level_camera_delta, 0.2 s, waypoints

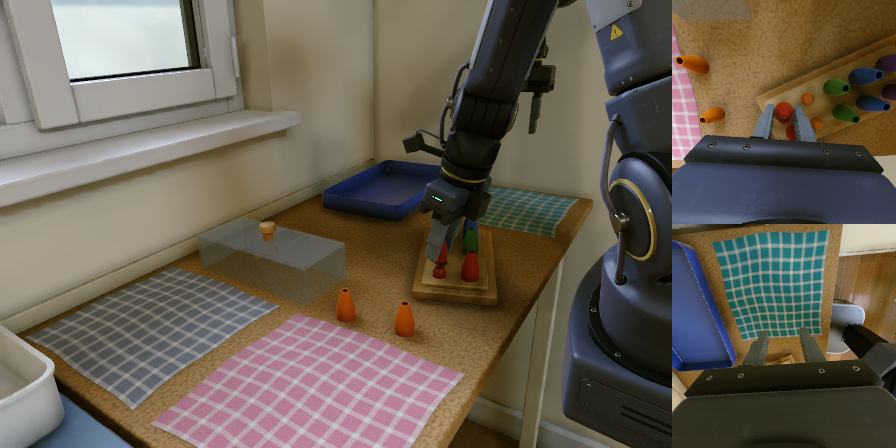R 374 206 1017, 0 100 0, 82 0 -57, 45. L 148 323 686, -19 97 18, 68 -1 73, 27. Base. Camera 397, -2 37 93, 100 4 0

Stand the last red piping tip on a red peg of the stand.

R500500499 L500507500500500500496
